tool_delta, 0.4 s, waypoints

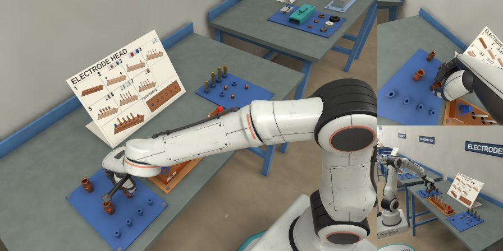R -252 767 456, -1 100 0, -73 0 69, 18, tips 22 46 177, 34 86 178, 9 85 179, -14 57 94, -30 55 85. Base. Camera 826, -5 73 68, 100 7 0

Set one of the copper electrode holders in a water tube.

R499500489500500502483t501516495i499494498m500493496r500500495l501501495 B500500500
